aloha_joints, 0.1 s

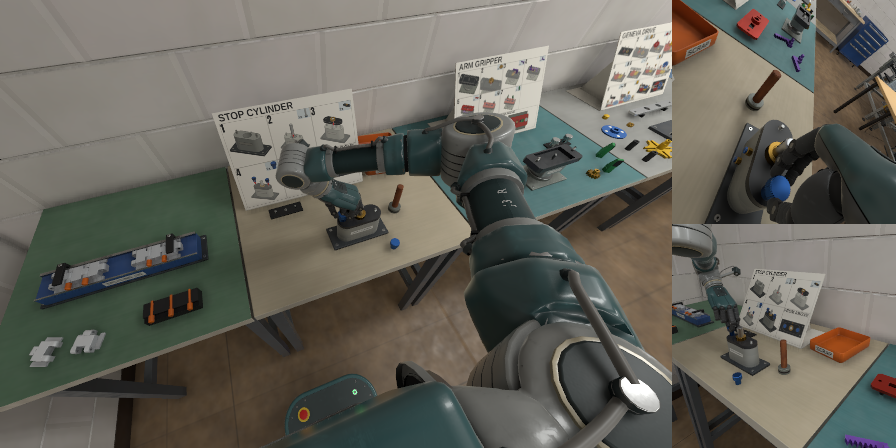R joints 80 34 -101 93 69 -109 161, 510 -189 121, 0 0 -100, -18 -98 0, 18, tips 14 29 124, 25 61 125, 6 62 124, -10 43 56, -22 42 51. Torso joints 811. Base. Head -20 55. Camera 121 -28 672, 54 -20 -82, -34 -94 0
[1.403, 0.598, -1.767, 1.628, 1.207, -1.909, 2.814, 0.18, 0.014, 0.029, 0.124, 0.025, 0.061, 0.125, 0.006, 0.062, 0.124, -0.010, 0.043, 0.056, -0.022, 0.042, 0.051, 0.811, 0.000, 0.000, 0.000, -0.350, 0.958]

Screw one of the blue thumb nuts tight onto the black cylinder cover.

[1.438, 0.569, -1.808, 1.561, 1.322, -1.897, 2.924, 0.03, 0.020, 0.046, 0.119, 0.023, 0.052, 0.123, 0.006, 0.055, 0.122, -0.011, 0.043, 0.055, -0.022, 0.042, 0.051, 0.810, 0.000, 0.000, 0.000, -0.350, 0.958]
